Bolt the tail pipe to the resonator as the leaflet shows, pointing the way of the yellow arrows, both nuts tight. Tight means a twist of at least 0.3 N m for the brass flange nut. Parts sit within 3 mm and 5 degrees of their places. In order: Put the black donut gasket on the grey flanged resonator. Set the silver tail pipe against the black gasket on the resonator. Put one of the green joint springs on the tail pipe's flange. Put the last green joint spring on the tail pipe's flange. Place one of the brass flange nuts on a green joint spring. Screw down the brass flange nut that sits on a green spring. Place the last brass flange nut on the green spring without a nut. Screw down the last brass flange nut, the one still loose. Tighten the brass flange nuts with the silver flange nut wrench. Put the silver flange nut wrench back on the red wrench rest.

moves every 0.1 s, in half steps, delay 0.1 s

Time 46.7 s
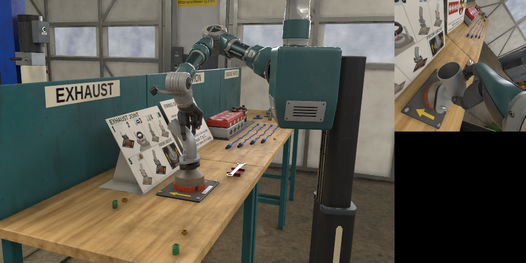C512 R493570577505600495533503594042t515517624i524575625m505573625r490543556l478542551e518483616

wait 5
R502496496
hold
R502500496t503539487i497479494m500482493
R504504497t501516497i499492499m501493498
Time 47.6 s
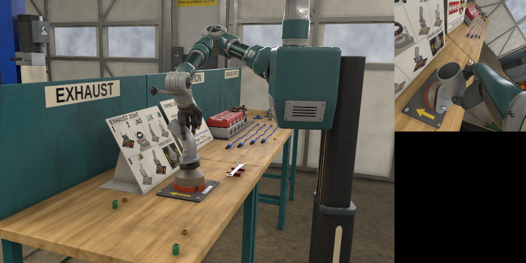C512 R493570577505600495533503594042t515517624i524575625m505573625r490543556l478542551e518483617

R504508497t500499500i500501500m500501500
Rt500499500
Rt500499500i500502500m500502500
Rt500499500i500502500m500502500
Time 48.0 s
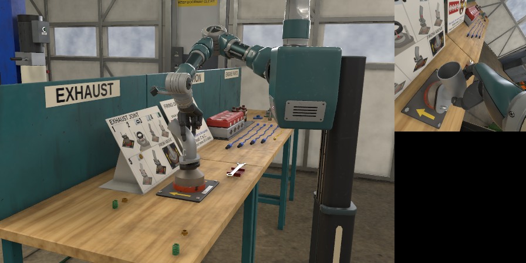C512 R493571577505600495532503595046t514514624i524576625m505574625r490543556l478542551e518483617

Rt500496500i500505500m500505500r500500501l500500501
Rt501491500i500510500m500511500r500498504l501498503
Rt501488500i500514500m501515500r500499503l500499503
Rt501489500i500513500m501513500r500498506l501498505
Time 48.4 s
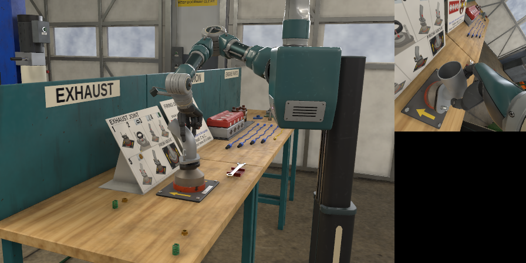C512 R493572577505600495533504594060t515509624i524584626m505582625r490542558l478541553e518483617

Rt500494500i500507500r500499505l500499503
Rt500498500i500501500r500500504l500500502
Rr500500502l500500502
Rt500501500r500500502
hold
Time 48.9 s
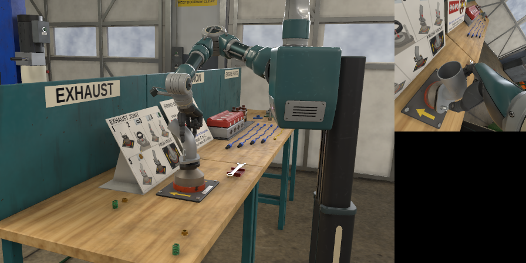C512 R493572577505600495533504594077t515501624i524592626m506593625r490541564l478540557e518483617

Rr500500502l501500501
Rl501500501
hold
Rl500500501
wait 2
R503472499
R504442497
R502416496
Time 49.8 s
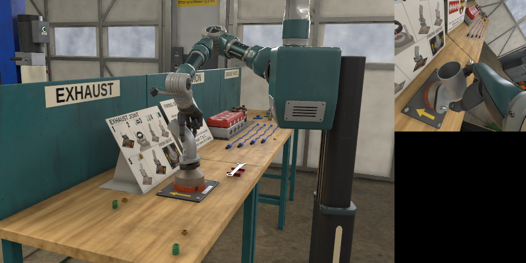C512 R493571577505600495533504594077t515501624i524592626m506593625r490541566l478540559e519483617

R502412496
R501420498e529464504
R501438498
R502464496
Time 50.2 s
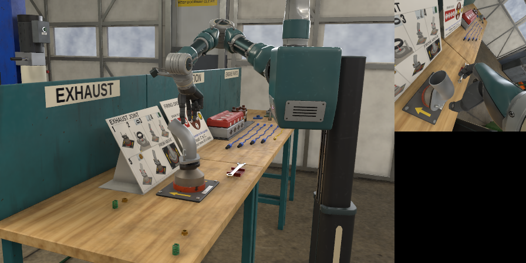C512 R493553578504600494533504594077t515501624i524592626m506593625r490541566l478540559e525475618

R502486496
hold
hold
hold
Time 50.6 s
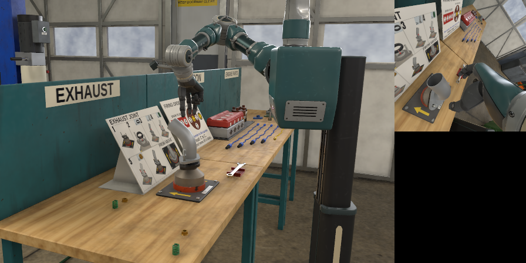C512 R493549577505600495533504594077t515501624i524592626m506593625r490541566l478540559e526473618

Ri499501500m500499500
Rt500497500i498504500m499486497
Rt500492500i495509500m499467484
Rt500489499i493511498m500455461
Rt500490499i493508498m501466455
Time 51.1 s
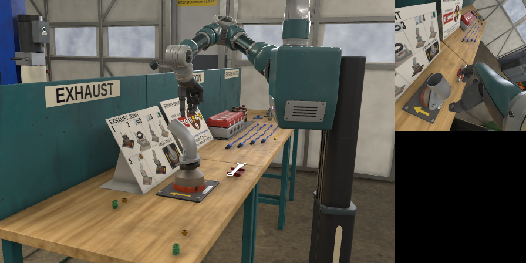C512 R493549577505600495533504594074t515496624i521600626m505569617r490541566l478540559e526473618

Rm501484470
hold
Rt500499500i500502499m500499494
hold
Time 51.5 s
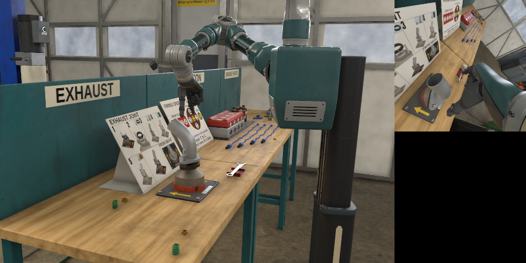C512 R493549577505600495533504594071t515488623i515605624m506544579r490541566l478540559e526473618

R502504488500504500500t500509501i500495501
R501512469502514501500t500513502i500491501
R499526443502528501500t500514501i500489500
R497538415502542501500t500510501
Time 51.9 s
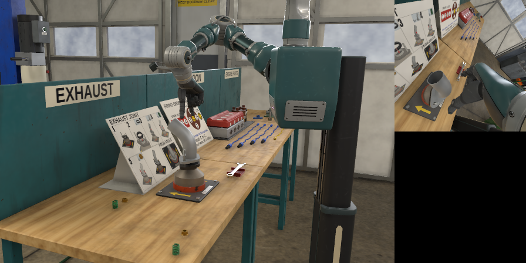C512 R493551574504600495539503592058t515496624i515594627m506543574r490541566l478540559e524473616

R497548394502554501500e420514424
R501556383502562501500t500503498i500495499e420522415
R502562377500564500500t500507499i500490500e425534415
R499564373500566500500t500509499i500488500e433544417
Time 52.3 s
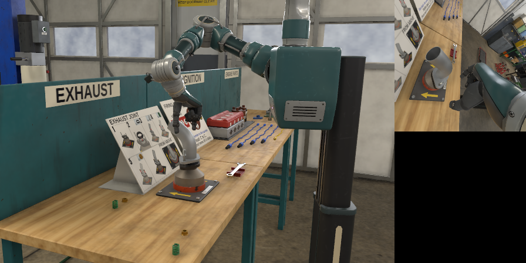C512 R492561553502600496570502571045t515505625i515587625m506543574r490541566l478540559e508476601

R496562371500566500500t500511500i500488500
R496560371500566500500t500511500i500488500
R497560372499564502500t500510500i500495500
R498562375501566503500t500508500i500495500e464576445
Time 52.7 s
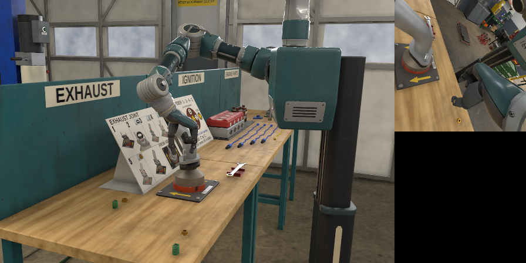C512 R491574527500600497594501533025t515518624i515572626m506543574r490541566l478540559e496485584

R497562376502566501500t501510498i501487497m500500499r500500499l501500499
R499562377500566500500t500499500i499498500m500501500r500499500l501499500
R497560376500566500500t500501500i500497500
R494560375500566500500i499506501m500500501
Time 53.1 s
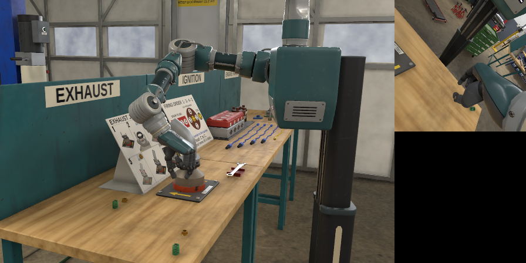C512 R491586503499600499599501488015t515525624i515565625m506544574r490540566l479539559e489499571

R492560374499566502500
R492560374499566502500r500501500
R495556377499562502500i500501500
R493552388498556499500e511614467
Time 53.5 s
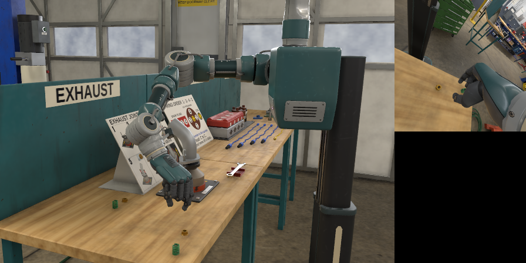C512 R490598477500600501584501445017t515524624i515569625m506543575r490540566l479539559e487509557

R494542409497546501500e515620485
R495534441499536502500e515588490
R497516462498522504500e507534486
Re503516495
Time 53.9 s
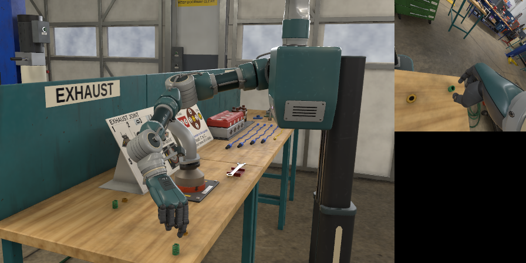C512 R489606461501600501565500424017t515525624i515569625m506543575r490540566l479539559e490527550

hold
hold
hold
hold
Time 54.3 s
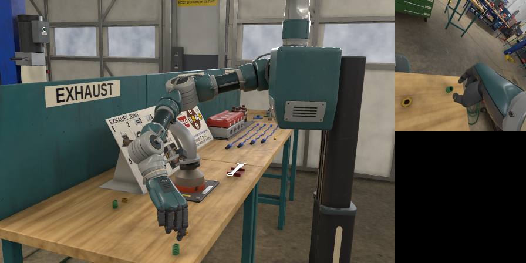C512 R489606459500600500563500422017t515525624i515569625m506543575r490540566l479539559e490529549

R502500501
R501502503
hold
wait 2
R507518504e505524503
